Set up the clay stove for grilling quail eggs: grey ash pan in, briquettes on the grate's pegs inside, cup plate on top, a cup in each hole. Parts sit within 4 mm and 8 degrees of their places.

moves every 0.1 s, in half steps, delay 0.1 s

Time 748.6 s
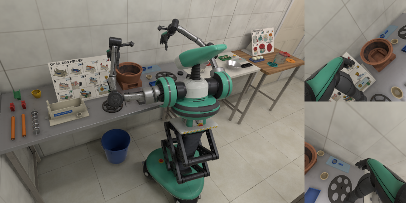C539 R539646612500600500469500595096t515488623i521606624m504606625r487607622l472604602e622639589 L455655543500600500530500405096t515512623i521394624m504394625r487393622l472396602e463679477

hold
B499502501
B496506503
L499500497 B491512506
B486519509
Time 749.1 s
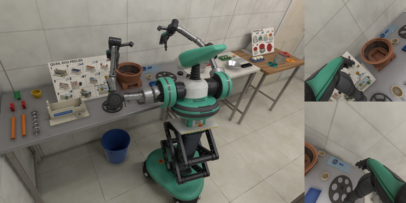C539 R537646610500600499469501595096t515488623i521606624m504606625r487607622l472604602e619639587 L453655540500600500531500405096t515512623i521394624m504394625r487393622l472396602e461679474

B483525511
B480530514
B476533516
B473536517
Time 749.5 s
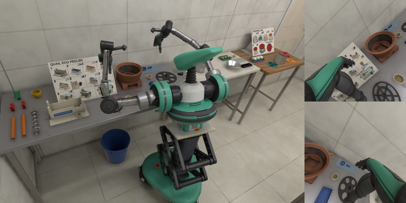C539 R522646595500600499465501594096t515488623i521606624m504606625r487607622l472604602e606639576 L442655521500600500535500406096t515512623i521394624m504394625r487393622l472396602e453679456

B472539518
B471541519
B471541520
B471540520
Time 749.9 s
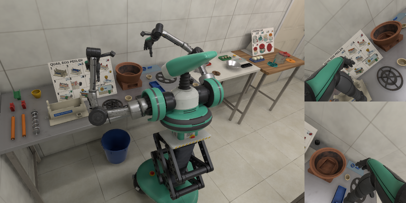C539 R504646573500600500460500591096t515488623i521606624m504606625r487607622l472604602e589639559 L428655495500600500540500408096t515512623i521394624m504394625r487393622l472396602e443679431

L502498501 B473538518
R504498500 B475535516
B478532515
B481527513
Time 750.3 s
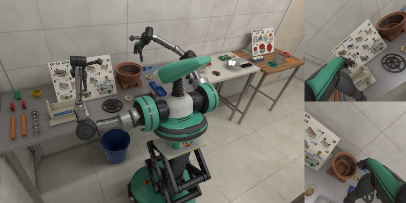C539 R489646553500600500455500589096t515488623i521606624m504606625r487607622l472604602e574639544 L417655472500600500545500411096t515512623i521394624m504394625r487393622l472396602e435679409

B485522511
B488516508
B493510504
hold
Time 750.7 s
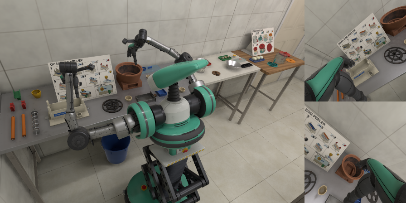C539 R482646543500600500453500588096t515488623i521606624m504606625r487607622l472604602e568639536 L411655460501600500547500412096t515512623i521394624m504394625r487393622l472396602e432679398

hold
hold
hold
hold
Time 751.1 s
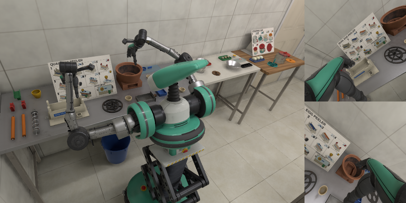C539 R482646544500600500453500588096t515488623i521606624m504606625r487607622l472604602e567639536 L412655461500600500547500412096t515512623i521394624m504394625r487393622l472396602e431679398

hold
R500502500497500501500
R499504497495498502500
R496506491491496504500e504504505
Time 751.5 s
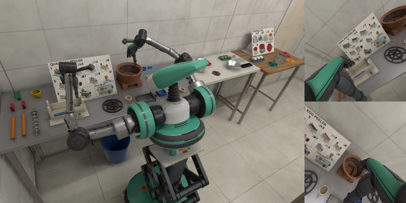C539 R482646544500600498452502588096t515488623i521606624m504606625r487607622l472604602e567639536 L412655461500600500547500412096t515512623i521394624m504394625r487393622l472396602e431679398

R492510485487496507500e511502506
R491512482481494510500e513504509
R492514477474492511500e514508512
R491514470468492513500e516510513
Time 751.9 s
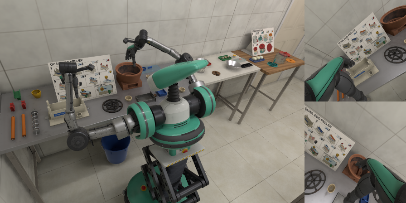C539 R480649539493598484448510585096t515488623i521606624m504606625r487607622l472604602e570640538 L412655460500600500547500412096t515512623i521394624m504394625r487393622l472396602e431678398

R490512463465492515500e518510514
R491508457459494517500e523516517
R492502451452494518500e523516517
R494496447445496518500e525518518
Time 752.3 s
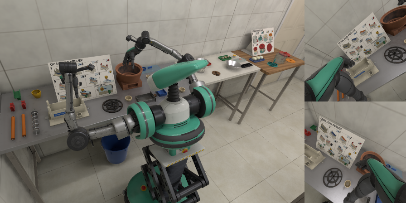C539 R477651529483588456442527576096t515488623i521606624m504606625r487607622l472604602e574643541 L412655460500600500547500412096t515512623i521394624m504394625r487393622l472396602e431679398

R497486442438498519500e529516518
R501474439433498519500e531522519
R505462439427500518500e531524519 Le500498500
R506450442419502516500e531522519
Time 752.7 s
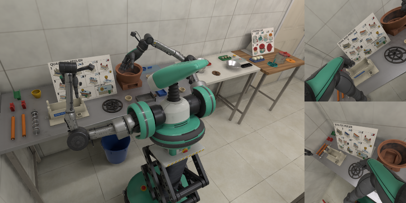C539 R476645515473554421435551557096t515488623i521606624m504606625r487607622l472604602e581647545 L412655460500600500547500412096t515512623i521394624m504394625r487393622l472396602e431678398

R507438447412504512500e532528517
R510426455406506507500e528526515
R514418469402508502500e533532515
R514416491397510498500e531532514
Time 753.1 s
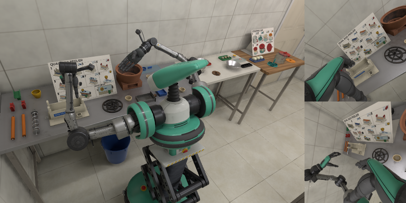C539 R478627504467491406433572517096t515488623i521606624m504606625r487607622l472604602e587653548 L412655460500600500547500412096t515512623i521394624m504394625r487393622l472396602e431679398

R512414515392510490500e532532512
R511424540389510484500e530534511
R506438562387510479500e536534510
R503456581387510474500e532534508
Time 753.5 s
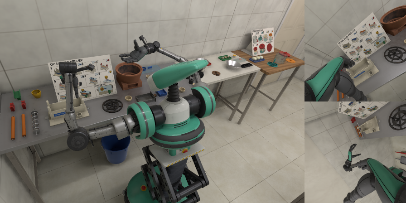C539 R479609513456431443439570463096t515488623i521606624m504606625r487607622l472604602e594659550 L412655461500600500547500412096t515512623i521394624m504394625r487393622l472396602e431678398

R499478597385510469500e533534506
R493502607384510466500e534532504
R490530613385512462500e532532503
R491560611386512458500e535534503
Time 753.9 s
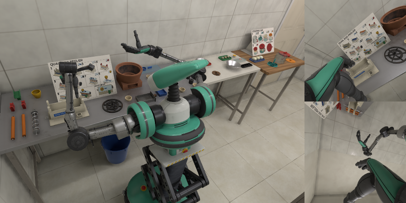C539 R478608538435425514446531422096t515488623i521606624m504606625r487607622l472604602e601665551 L412655460500600500547500412096t515512623i521394624m504394625r487393622l472396602e431679398

R496586602390514455500
R503608585394512453500e530524498
R510624566399512451500e533526497
R521634550405512448500e534524495
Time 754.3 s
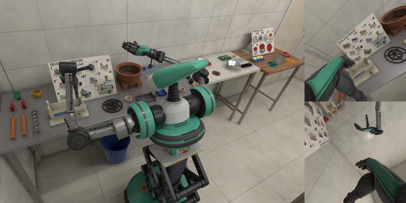C539 R478632558423482561441484421096t515488623i521606624m504606625r487607622l472604602e608671551 L412655460500600500547500412096t515512623i521394624m504394625r487393622l472396602e431678398

R537636538413512447500e537520495
R551630527422510447500e540514492
R563624518430510449500e541512490
R572608504436508450500e540508489
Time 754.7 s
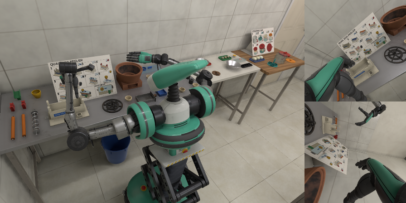C539 R488663565434547558426467442096t515488623i521606624m504606625r487607622l472604602e617675549 L412655461500600500547500412096t515512623i521394624m504394625r487393622l472396602e431678398

R578594494441506453500e538508488
R579578483446502458500
R577564475451498460500
R573552469455496465500
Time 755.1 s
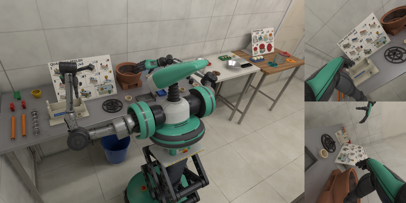C539 R506683560456584532415471456096t515488623i521606624m504606625r487607622l472604602e625676546 L412655460500600500547500412096t515512623i521394624m504394625r487393622l472396602e431678398

R568540466460494470500
R562528465465494472500
R554518467469494477500
R546512472475494482500
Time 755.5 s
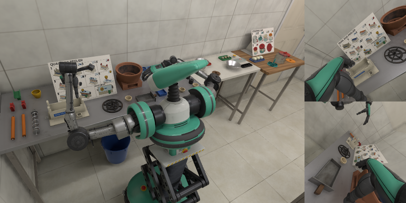C539 R520690551473596505411477460096t515488623i521606624m504606625r487607622l472604602e630677543 L412655460500600500547500412096t515512623i521394624m504394625r487393622l472396602e431678398

R539508478481494485500
R530506482484494487500
R520502488489496492500
R510500494493498496500
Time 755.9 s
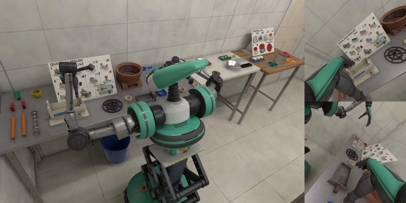C539 R527692547481598493411479459096t515488623i521606624m504606625r487607622l472604602e633677542 L412655460500600500547500412096t515512623i521394624m504394625r487393622l472396602e431678398

hold
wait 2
Rm500499500
Ri498500500m500485500r500492501l500498501
Ri496500500m500453485r500462496l502480507
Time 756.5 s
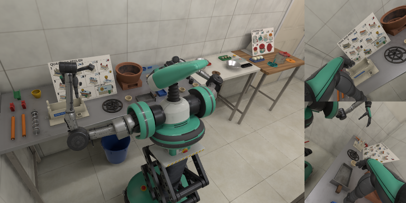C539 R527692546481598491411479459096t515488623i521606624m504605625r487607622l472604602e633677542 L412655460500600500547500412096t515512623i521394624m504394625r487393622l472396602e431678398

Ri495500500m501445465r502437471l505449498
Rm502460454r502448450l507439471
Ri498500500m502484465r502475452l505460452
Rr501496474l502487464
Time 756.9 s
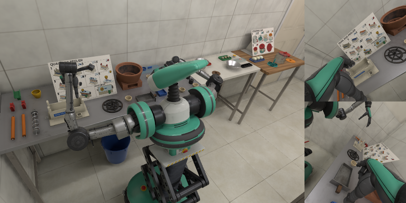C539 R527692546481598491411479459072t515488623i516604624m505546584r489541582l478542588e633677542 L412655460500600500547500412096t515512623i521394624m504394625r487393622l472396602e431678398

Rl500500483
hold
R501506498t500505501i500495501r500500499l500501497
R501516498t500511502i500489502
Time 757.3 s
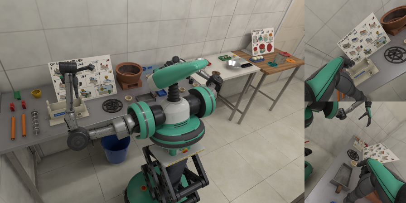C539 R527692546481598491411479459072t515488623i515605624m506544575r490540567l478538561e633678542 L412655460500600500547500412096t515512623i521394624m504394625r487393622l472396602e431678398

R501530498t500512501i500488501
R503548499t500513500i500487500
R503556499t500510500i500489500
R502554501t500511500i500488500
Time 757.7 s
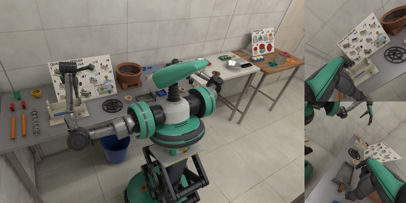C539 R528700546481598491411479459048t515504625i515589625m506544575r490540566l478539560e635680540 L412655460500600500547500412096t515512623i521394624m504394625r487393622l472396602e431678398

R502544501t500512500i500489500
R501532498t500510499i500491499m500500499r500501499l501500499
R501518498t500499500i500499500l501500500
R500508500t500501500i499500500
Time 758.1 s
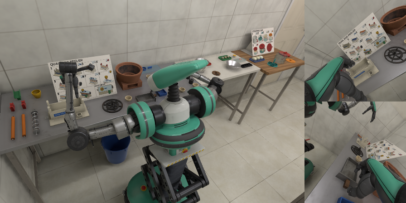C539 R528708546481598491411479459029t515516624i515576625m506544574r490540566l479539559e636682540 L412655461500600500547500412096t515512623i521394624m504394625r487393622l472396602e431678398

Rt500509499i500490499
Rt501525495i502475494m500500497r500500497l500500498
Rt500501500i500501500m500500501r500500501l500500501
R498504499t499492501i499511502l500500501
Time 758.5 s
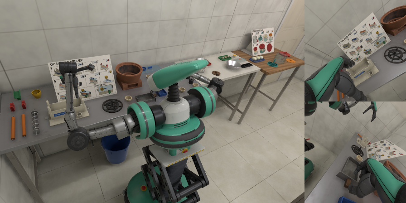C539 R528709546481598491411479459007t516530622i516561622m506544572r490541564l479539558e636683539 L412655460500600500547500412096t515512623i521394624m504394625r487393622l472396602e431678398

R497514501t499487502i499515503m500500502r500500502e500498500
R496526500501498498500e496498503
R494536499e497508501
R495538497
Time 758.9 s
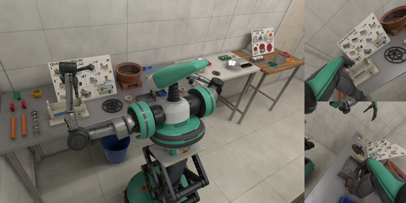C539 R527713546482598491411480458028t515517624i515576625m506544574r490541566l479539560e635683540 L412655460500600500547500412096t515512623i521394624m504394625r487393622l472396602e431679398

R498530499
R500518500
R500508500
hold
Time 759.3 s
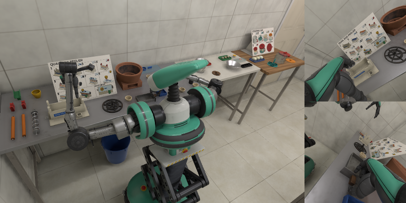C539 R527719546482598491411480458028t515517624i515576625m506544574r490541566l479539560e635685540 L412655460500600500547500412096t515512623i521394624m504394625r487393622l472396602e431678398

hold
Rt500503500i500497500
Rt500505500i500495500
Rt500505500i500495500
Rt500504500i500495500
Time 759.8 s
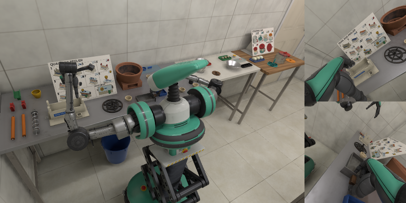C539 R527719546482598491411480458022t515521624i515572626m506544574r490541566l479539560e635685540 L412655460500600500547500412096t515512623i521394624m504394625r487393622l472396602e431678398

Rt500499500i500495500
Ri500495500
Rt501500500i500499500
Rt501510499i501491498m500500499r500500499l500500499
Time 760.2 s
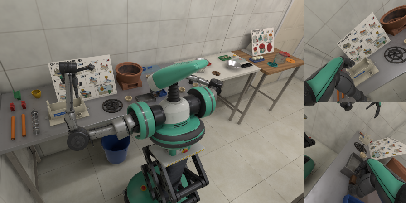C539 R527719546482598491411480458021t515520624i515568626m506544574r490541566l479539560e635685540 L412655460500600500547500412096t515512623i521394624m504394625r487393622l472396602e431678398

Rt502520495i503482494m500500497r500500497l500500497
Rt502526493i504476491l501500497
R501496498m500500497r500500497
R500484500t502525493i503475491m500500497r500500497l501501498
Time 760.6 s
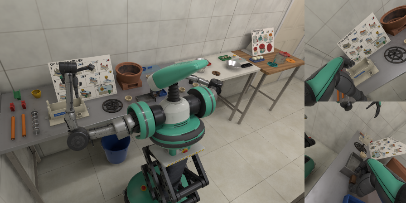C539 R527719546482598491411480458017t515523624i517566625m507544571r490540563l479539557e635685540 L412655461500600500547500412096t515512623i521394624m504394625r487393622l472396602e431678398

R497472501i502476491m500500497l501500498
R496472498499506502500m500500497r500500497l500500498
R494478494499512502500t504525492m500500497r500500497l500500498
R489480492500520500500t504525492i502477491m500500497l500500498
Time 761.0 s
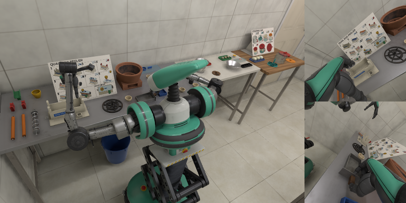C539 R526714546481598492410480462015t514525624i517565625m507544567r490540560l479540554e635683540 L412655461500600500547500412096t515512623i521394624m504394625r487393622l472396602e431678398

R483480489500528500500m500500497r500501497l500501498
R481480488502534501500
R482480486501538503500m500501498l500501498
R481482485499538502500m500501498r499501499
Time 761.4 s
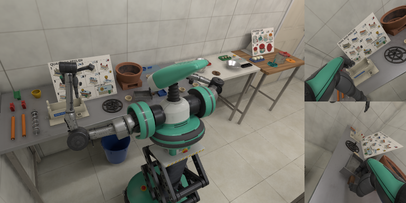C539 R522710544480598497403480485014t515525624i515565625m507544564r490541557l479541552e636681539 L412655461500600500547500412096t515512623i521394624m504394625r487393622l472396602e431678398

R480484483500536500500
R477484483500536500500e488486510
R477488483499538502500r500501499l500501500e483486511
R477490483499538502500
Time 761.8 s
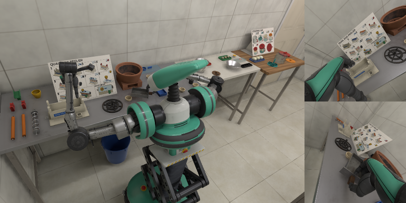C539 R517707541480598502403480511015t516525624i515565625m507545562r490542556l478541551e634679541 L412655461500600500547500412096t515512623i521394624m504394625r487393622l472396602e431678398

R479492484500538500500
R478494486500538500500
R476498485500538500500
R476500485502538501500
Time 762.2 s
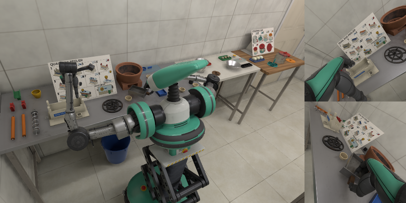C539 R512706538482598507410481538015t516525624i515565625m507545562r490543556l478542551e625679546 L412655460500600500547500412096t515512623i521394624m504394625r487393622l472396602e431678398

R476504485502536501500
R474506489500536500500
R475510491500538500500
R477512492500538500500
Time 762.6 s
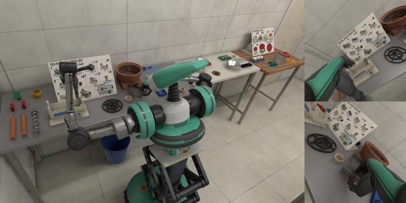C539 R507708536484598512423480561015t516525624i515565625m507545562r490543556l478542551e611680550 L412655461500600500547500412096t515512623i521394624m504394625r487393622l472396602e431678398

R479514493502538501500e429500510
R480518494502536501500
R481518497502536501500
R484518501500532500500
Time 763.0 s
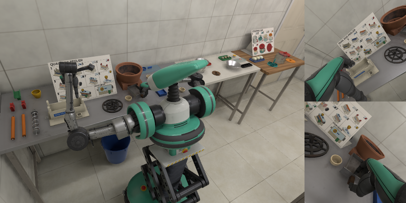C539 R503712535488598516443480580015t516525624i515565625m507545562r490543556l478542551e596681551 L412655460500600500547500412096t515512623i521394624m504394625r487393622l472396602e431678398

R487518500500526500500
R491514500500520500500
R493510501500514500500t501524492
hold
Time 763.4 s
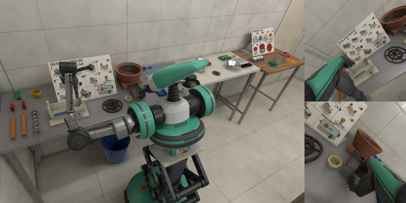C539 R500715535490598517456480588015t516525624i515565625m507545562r490543556l478542551e588683551 L412655461500600500547500412096t515512623i521394624m504394625r487393622l472396602e431678398

R500500500503502499500
hold
hold
R499500502501500503500
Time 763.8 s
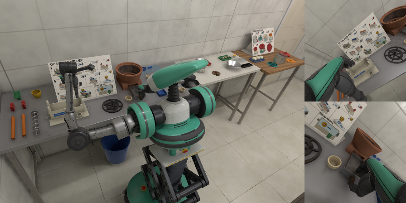C539 R500715535491598518457480588015t515525624i515565625m507545562r490543556l478542551e587683550 L412655460500600500547500412096t515512623i521394624m504394625r487393622l472396602e431678398

R498500504
R499500506500498504500
R499498506500498504500
R498498508502500505500
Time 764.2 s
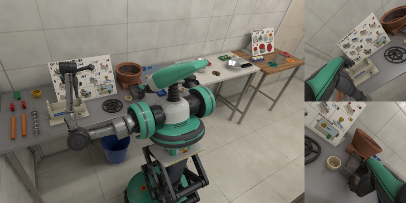C539 R500716537488598518457479588015t515525624i515565625m507545562r490543556l478542551e589684551 L412655461500600500547500412096t515512623i521394624m504394625r487393622l472396602e431678398

R497498510
R493500512501500503500
R492500516
R491500518e504492502
